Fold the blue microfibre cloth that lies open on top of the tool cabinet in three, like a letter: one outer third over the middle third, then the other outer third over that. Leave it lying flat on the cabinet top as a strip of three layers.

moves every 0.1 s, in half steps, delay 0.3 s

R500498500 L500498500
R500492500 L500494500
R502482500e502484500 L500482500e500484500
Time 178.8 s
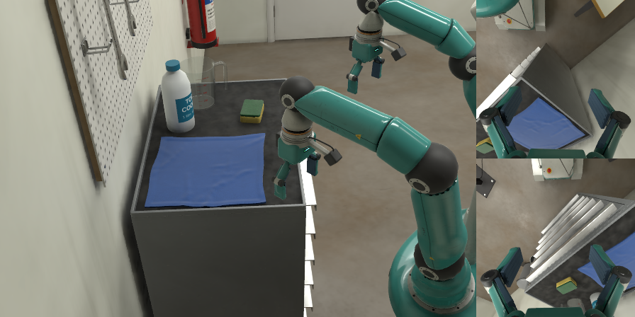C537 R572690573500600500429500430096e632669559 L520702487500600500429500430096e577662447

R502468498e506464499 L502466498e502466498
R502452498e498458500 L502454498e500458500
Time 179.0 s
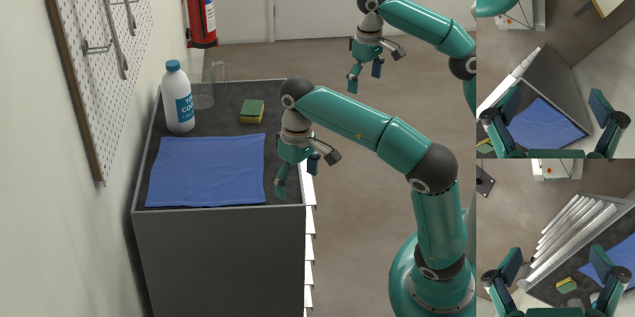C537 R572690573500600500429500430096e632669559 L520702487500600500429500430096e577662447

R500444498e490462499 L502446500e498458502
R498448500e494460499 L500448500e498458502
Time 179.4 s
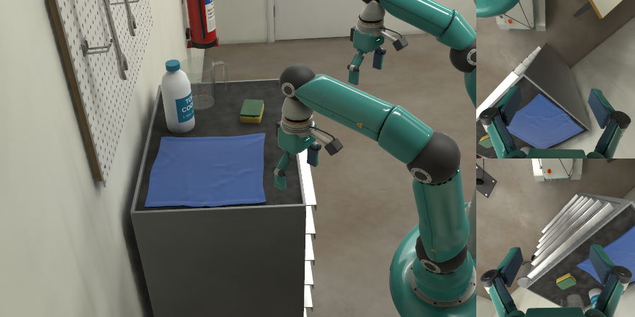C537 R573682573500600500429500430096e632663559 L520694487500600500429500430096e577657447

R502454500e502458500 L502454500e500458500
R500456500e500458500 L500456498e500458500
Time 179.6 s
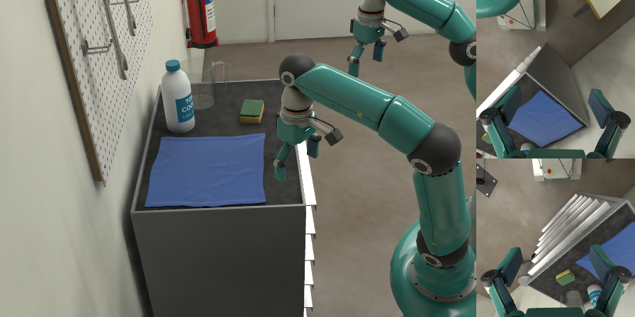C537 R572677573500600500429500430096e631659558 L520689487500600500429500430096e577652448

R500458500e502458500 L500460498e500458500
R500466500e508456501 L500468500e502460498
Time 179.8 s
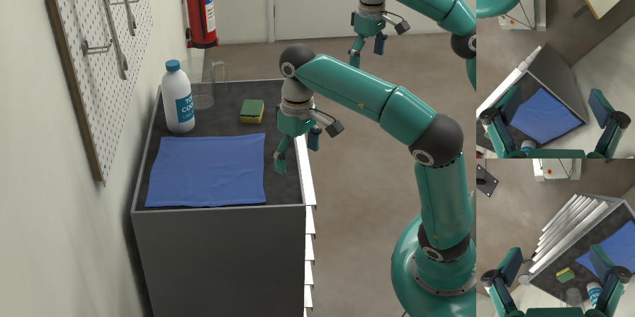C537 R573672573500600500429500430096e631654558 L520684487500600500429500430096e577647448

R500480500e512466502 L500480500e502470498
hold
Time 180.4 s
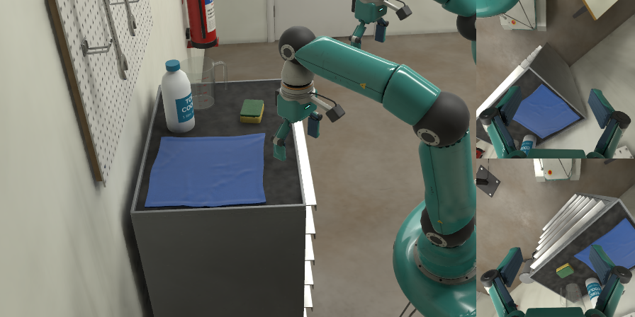C537 R572664573500600500429500430096e632643559 L520676487500600500429500430096e577636447

R495502495498500502460 L494500503500504502460
R487512490494500503460 L483508508499512506460
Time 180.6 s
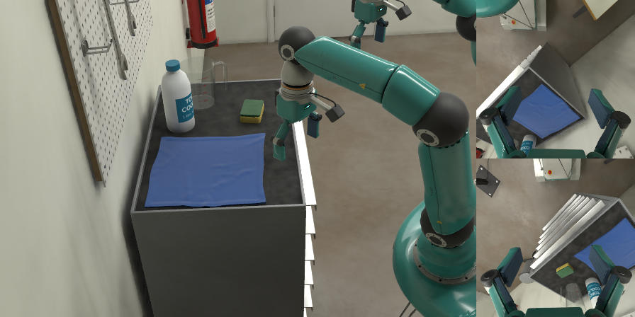C537 R572664574500600500429500430096e632643559 L520676487500600500429500430096e577636447

R472526483487502506460 L464522517496522513460
R455540476481506508460 L445532527492534519500
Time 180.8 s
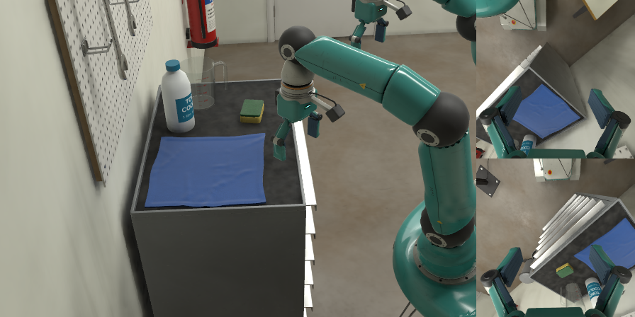C537 R572664573500600500429500430096e632643559 L520676487500600500429500430096e577636447

R441550467473510511460 L428540537489546524500
R430558459465514513469 L415546543485556528500
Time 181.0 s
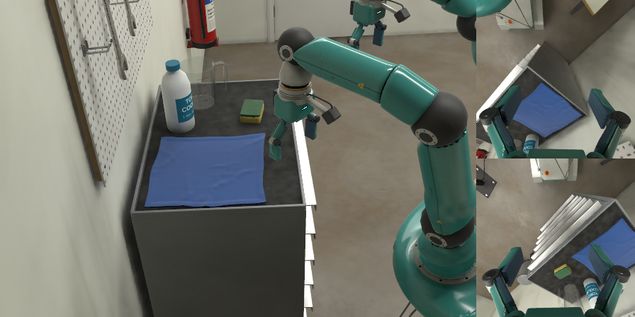C537 R570666572498600497429497430091e632643559 L517678488497600499425497434096e576636448

R424560455461518513500 L407548546484562530460
R424560457461522511500 L407548546479566529464
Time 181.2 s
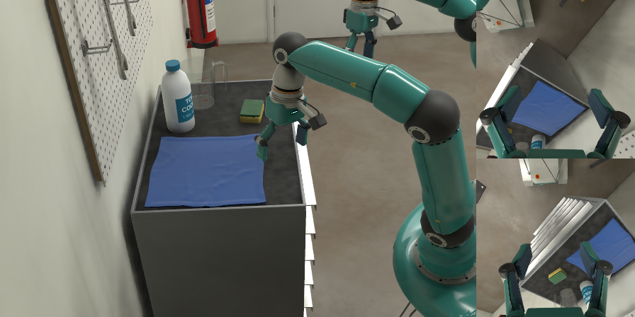C537 R565672569495599488427488432066e631644560 L510682492489599496416489446094e574636450

R426558457459526507500 L409546546476566529500
R428556457458530503500 L411544546473566528500
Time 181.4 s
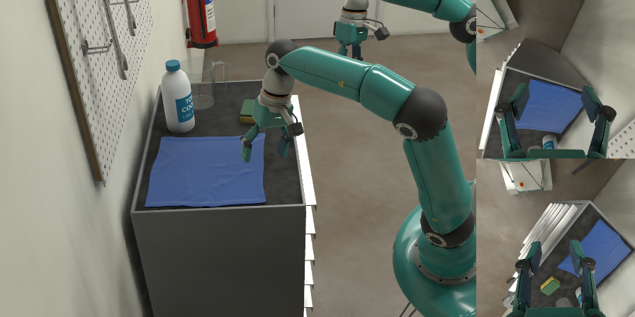C537 R557679564490596475424476439042e629645561 L500688497478597494408477467071e570637454

R430554459460534501500 L415542545471566526500
R430554461460536499500 L415542543471564524500
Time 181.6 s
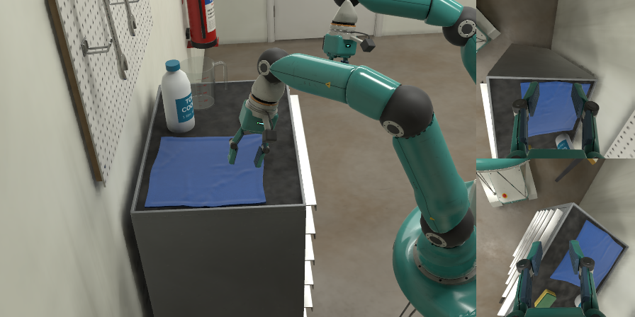C537 R548686559484591462420466451042e626648563 L490693501467594493406466493043e565638458

R432554460459538497500 L417544543469564522500
R433558462461540495500 L419546543467564522500
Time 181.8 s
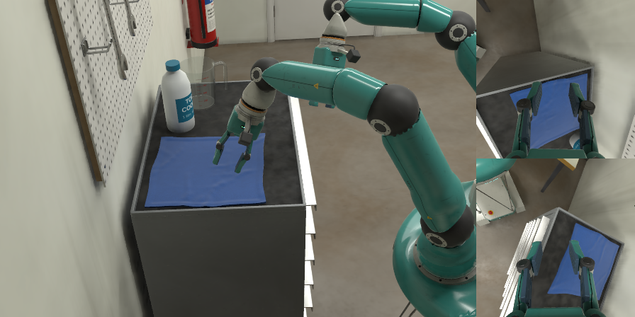C537 R540692554479584451415459466042e623651565 L480699507456590492411459521042e561640463

R433560462463542491500 L420548540467564522500
R433562462464544488500 L420550540466564520500
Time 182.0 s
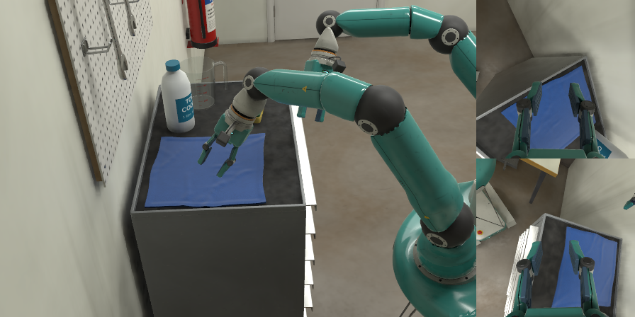C537 R533698549473577442411457485042e619654566 L470704511448585494423456546042e556643467

R435564464466544486500 L420554540464564521500
R435570466466546484500 L422558540464564521500
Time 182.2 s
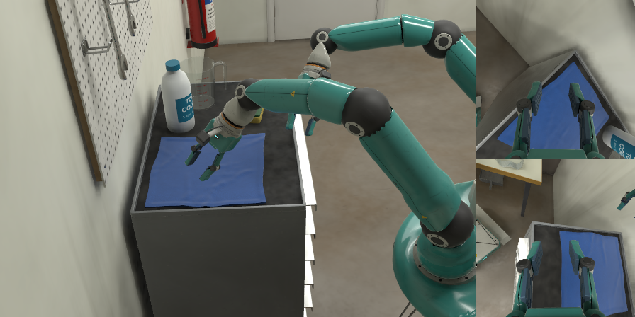C537 R525705545466569436409459505042e616657567 L461709516440580496440459569042e551646471

R439570467467546482500 L428558537466560520500
R446566471474542483500 L434554533470554518500
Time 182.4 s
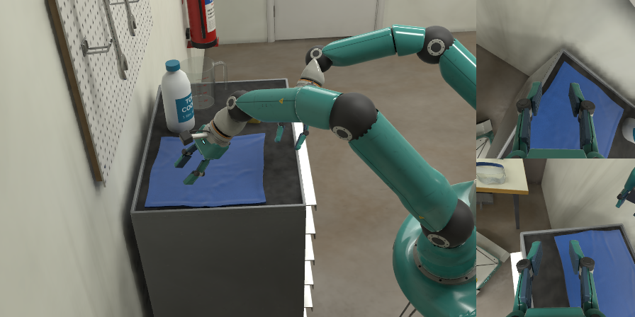C537 R518713541459562433409466525042e612661567 L452715520435576501462466586042e545651475

R456556473478536485500 L445546527474546515500
R465546478482530486500 L457540524480538515500
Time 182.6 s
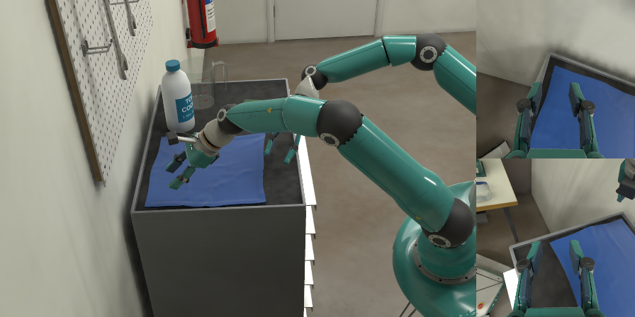C537 R511721537452557433413477544042e608665567 L444723525431572507486477596042e540656478

R474536485487522490500 L468530516485528512500
R480526488491516493500 L477520511491520507500
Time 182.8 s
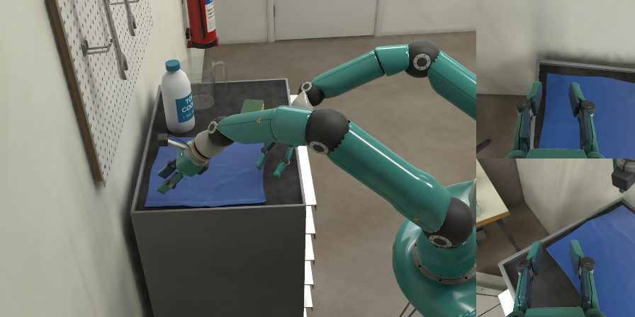C537 R505728534446554436419488558042e605669565 L437729528429569513506488599042e535663481

R489512491496510497500 L487510506495512505500
R497502494 L494500501
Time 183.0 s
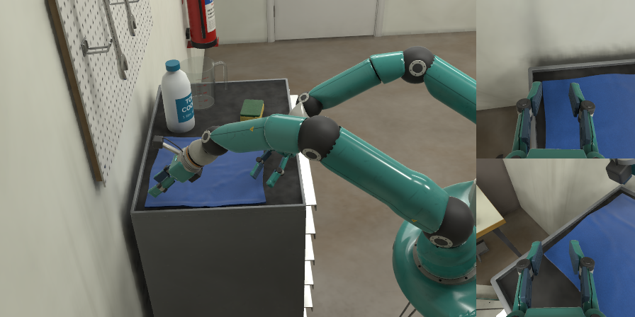C537 R503732532443553438424495565042e602672564 L433732530428567516516494598042e531668483

hold
hold
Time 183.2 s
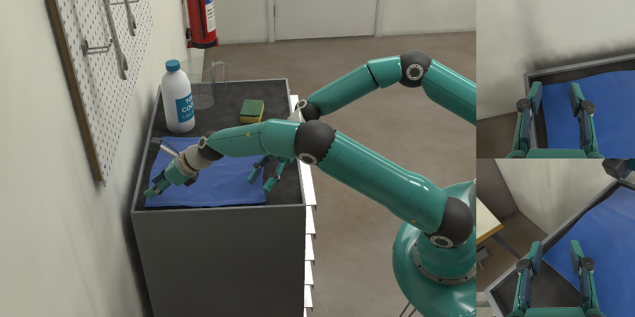C537 R500736531440553440429500570042e600674563 L430736532428566519525499597042e529671483

hold
hold
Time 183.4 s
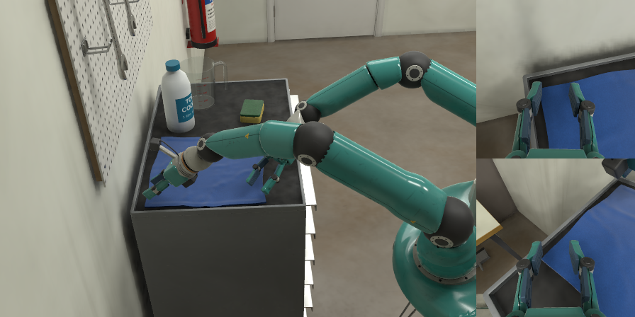C537 R500736531440553440429500571042e600675562 L430736532427566520526500596042e529672484

hold
R502494500 L502494498
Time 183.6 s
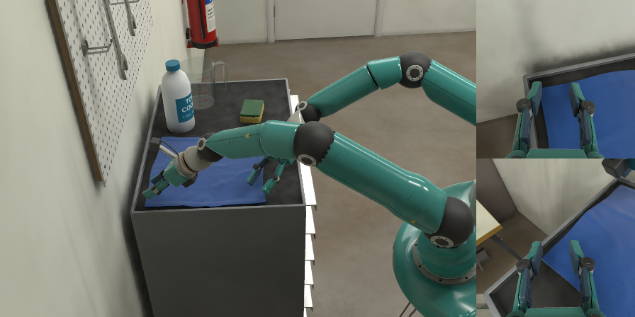C537 R500736531440553440429500571042e600675562 L430736532427566520526500596042e529672484

L502494498
R502496498
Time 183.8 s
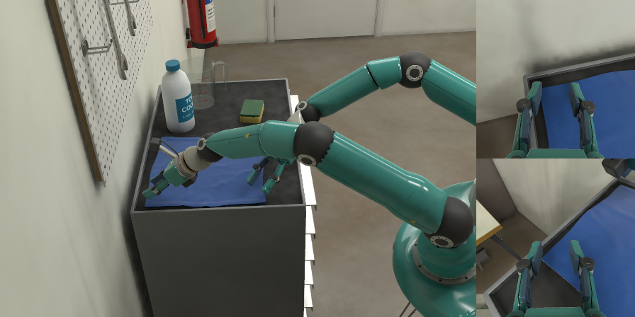C537 R500736531440553440429500571042e600675562 L430736532427566520526500596042e529672484

L502496500
R500496498
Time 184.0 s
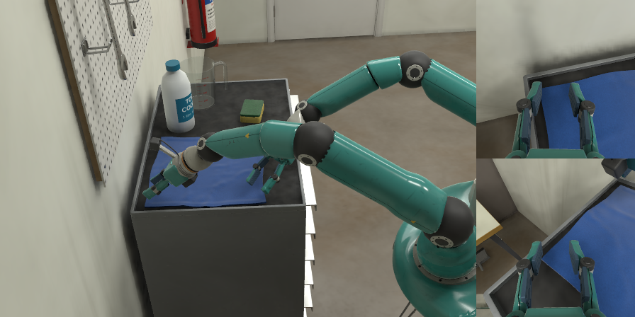C537 R500736531440553440429500571042e600674562 L430736532427566520526500596042e529672483

R500498500 L500498500
R500510502500504498500 L498510500
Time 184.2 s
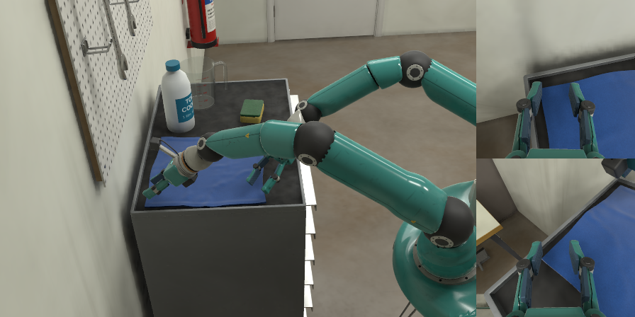C537 R500736531440553440429500571042e600674562 L430735532427566520526500596042e529672483

R499524504500506498500 L494524499
R498534502500502500500 L492534499
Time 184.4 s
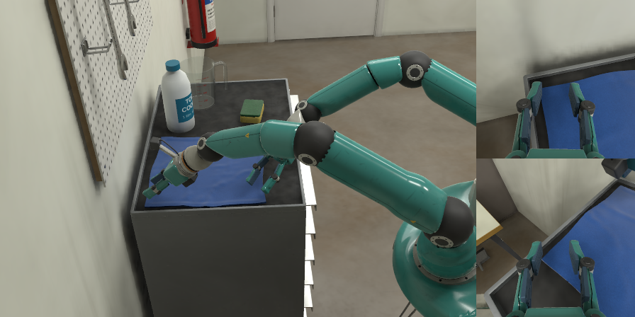C537 R500736531440553440429500571042e600674562 L430735532427566520526500596042e529672483

R500536502502496502500 L494534501
R500522500 L498522500
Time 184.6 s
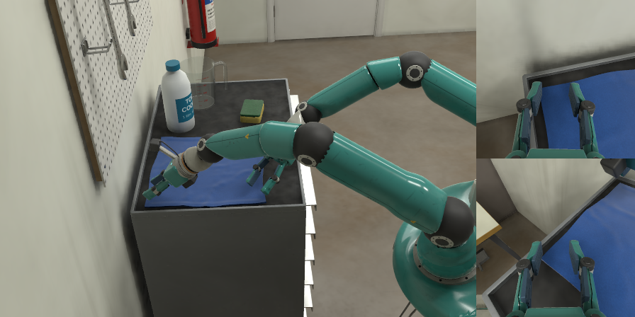C537 R499737531439553441431501572042e600675562 L429737532427566520526500596042e528672484

hold
hold
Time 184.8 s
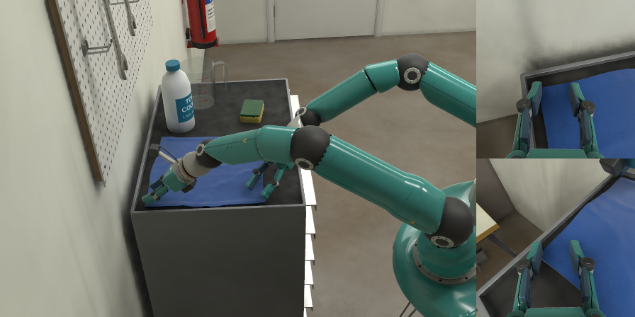C537 R499742531439553441431500572042e599677562 L428742532427566520526500596042e527675484

hold
R502500500
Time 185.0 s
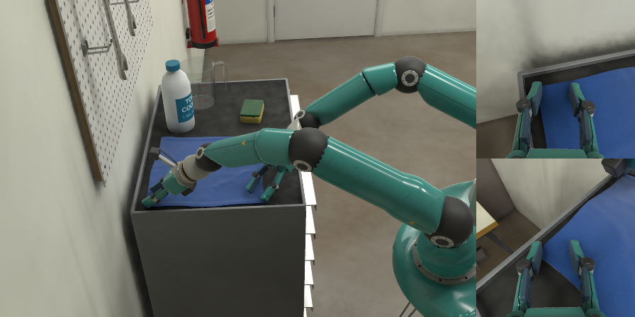C537 R499743532440553441430500571042e598678563 L428743532427565520526500596042e526676485

R502502500 L502502500
L502504500
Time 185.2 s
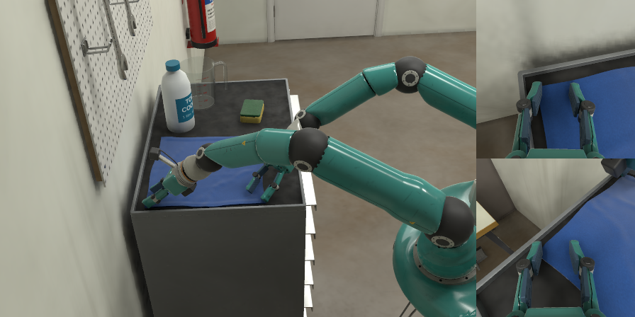C537 R499743531439553441430499571042e598679563 L428743532427565520526500596042e526676485

L500506500
R502504498 L500508498
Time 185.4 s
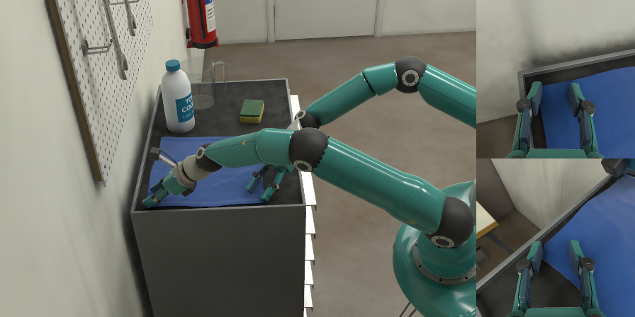C537 R499743532439553441430499571042e598678563 L428743532427565520526500597042e526676485

L502508498
L500510500
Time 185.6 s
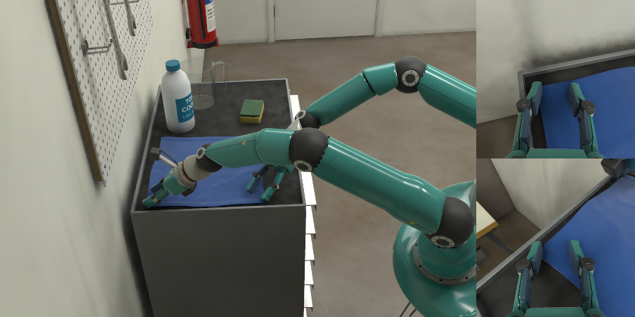C537 R499743532439553441430499571042e598679563 L428743532427565520526500596042e526676485

hold
R500504500500498498490 L502510498500500498490
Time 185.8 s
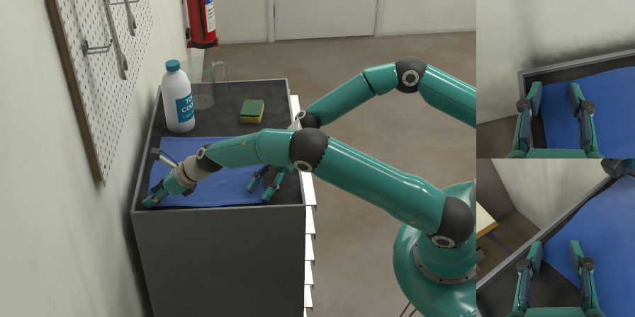C537 R499744532439553441430499571042e598679563 L428743532427565520526500596042e526677485

R500506500500498498490 L500510500500500498490
R500506498500500498490 L500510500498500498490
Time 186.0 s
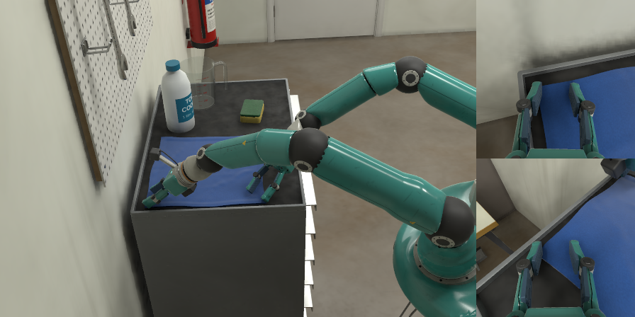C537 R499744531439553441430499571042e598679563 L428743532427565520526500597042e526677485

R500506498500500498490
R500506498500500498490 L500512498499500496490
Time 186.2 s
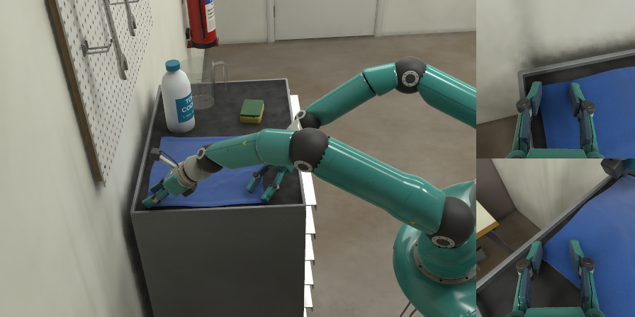C537 R499744532440553440429500571042e598679563 L428743532426565520526500596042e526677485

R500504498502500498490 L500512498499500496490
R500506498502500498490 L500512498498500498490
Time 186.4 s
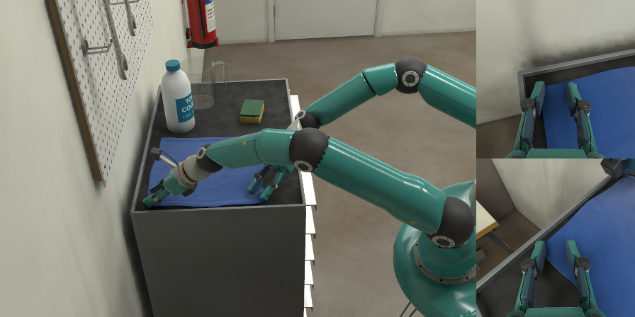C537 R499743532440553440430500571032e598679563 L428743532426565520526500596032e526677485

R500506498500500498490 L500512500498500498490
R502504498500500498490 L500512500500498498491
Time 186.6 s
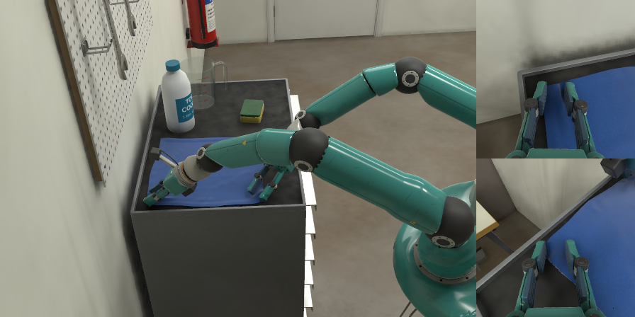C537 R499743532439553440430500571026e598679563 L428743532427565520526500596023e526677485

R502506498500500498492 L498512498500498498493
R502506498500498498494 L498512496498500498495
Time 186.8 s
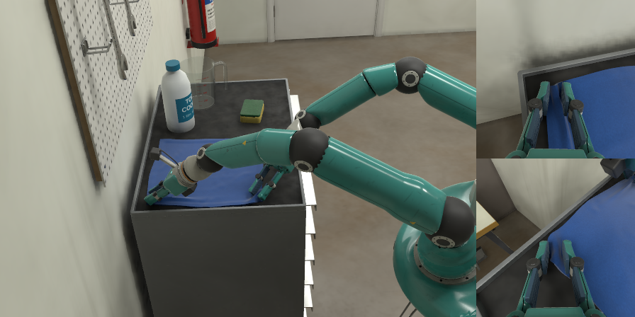C537 R499743532439553441430500571019e598679563 L429743532427565520527500596015e526677485

hold
R502506498502500498500
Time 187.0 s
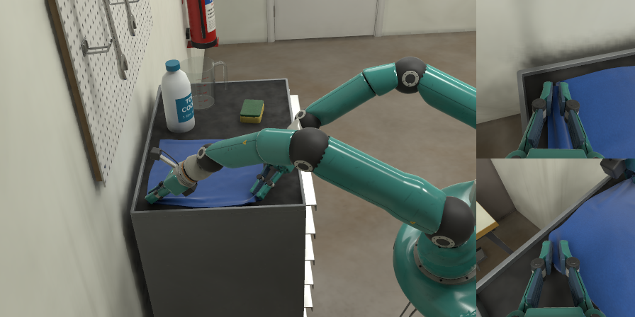C537 R499743532439553441430500571010e598679563 L429743532427565520526500597008e526676485

hold
L498512496500500498490
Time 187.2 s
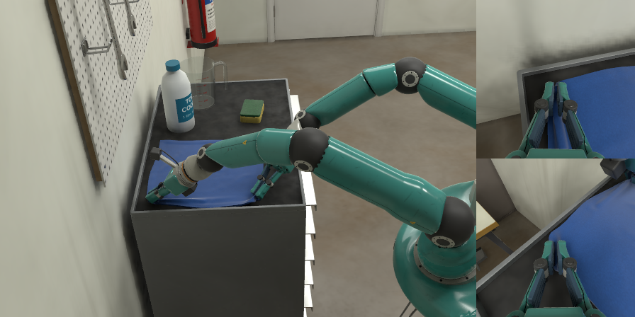C537 R499744532439552440430500571005e598679563 L429743532427565520526500596005e526677485

R502506498500498498490
hold
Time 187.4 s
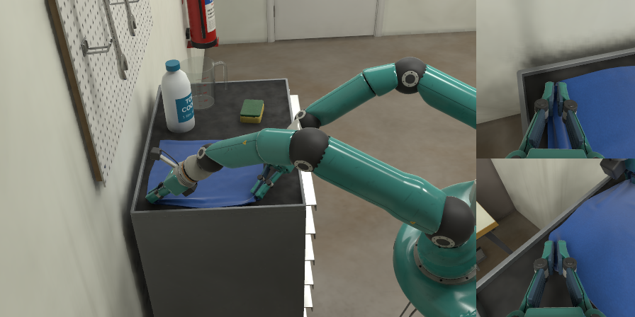C537 R499744532439553441430499571005e598679563 L429743532427565520526500596005e526676485

hold
hold
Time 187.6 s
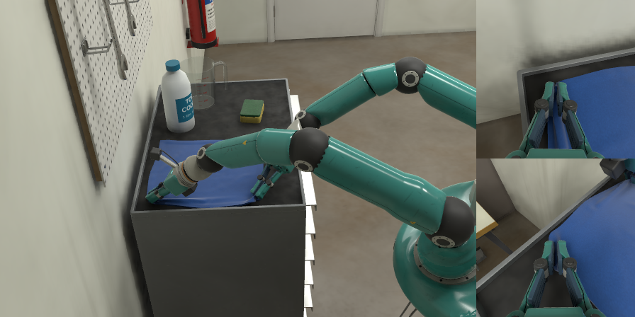C537 R499744532439553441430499571005e598679563 L429743532427565521527500596004e526676485

hold
R502498498495502495500 L498504498494502501500
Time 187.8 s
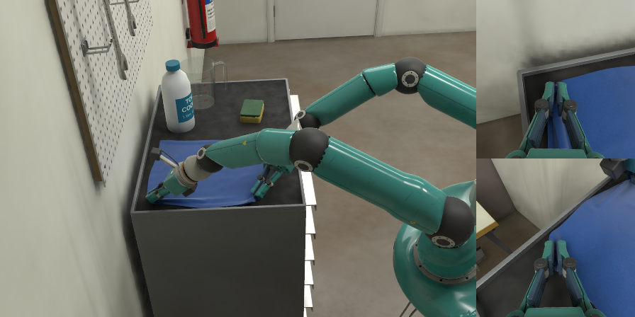C537 R499744532439552440430499571004e597679563 L429743532427565521527500596004e526676485

R502488500491506493500 L498496500488504504500
R503474506485510490500 L499482506481508508500
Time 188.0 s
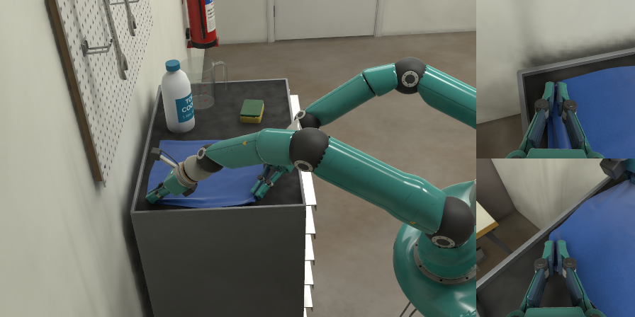C537 R499744532439552440430499571004e597679563 L429743532427565521527499596004e526676485

R504462514476512487500 L500468512477514513500
R505458524472516485500 L501460520472516516500
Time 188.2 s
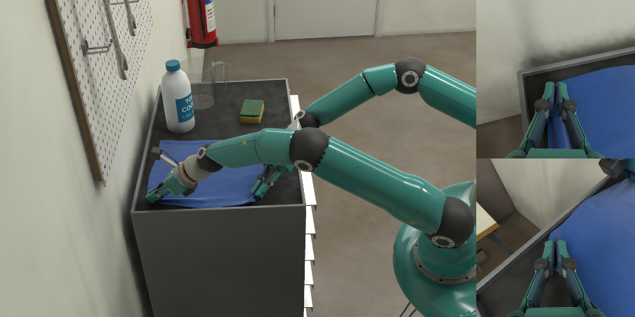C537 R499743532439552440431502572004e598679563 L429743532427565520528502596004e526676485

R504460530468518484500 L502460528468518518500
R505466538465520482500 L503466536466520518500
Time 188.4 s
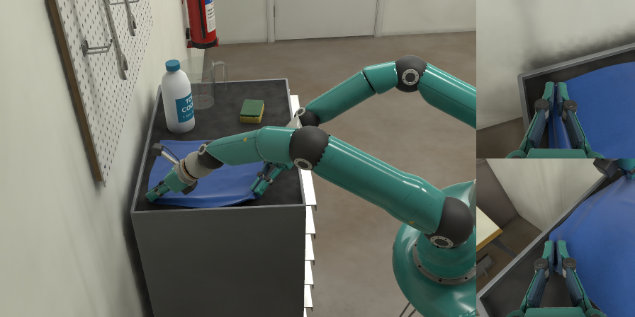C537 R499740533439551439434510574004e598678563 L429742533425564517531511594004e527676486

R506474544465520480500 L501472540464520521500
R506482548465518482500 L502480544464520521500
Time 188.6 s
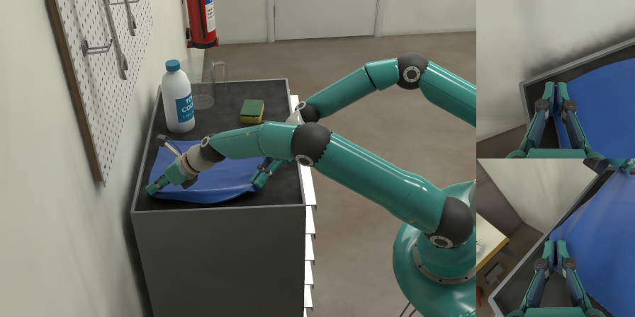C537 R499736536438547438440521577004e599677565 L429738536423562515536523590004e528675487

R506490550465518482500 L502488546466522520500
R506502550465520482500 L502498546466522520500
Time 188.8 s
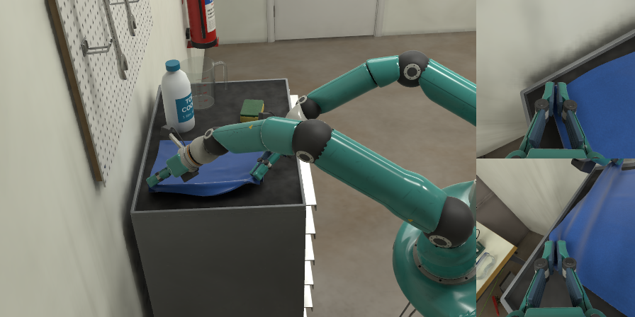C537 R499733540436544437448535578004e601677567 L430735540421559513541536584004e529675490

R506510550465520482500 L502504544466520520500
R508516543470516484500 L501510538470518518500
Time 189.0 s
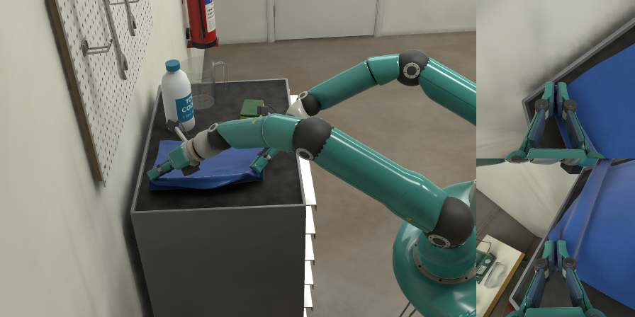C537 R499732544435541436454545577004e602678570 L430734544418556512543547577004e529676493

R507518535474514485500 L500512530474516515500
R505516524480510488500 L499512520479512513500
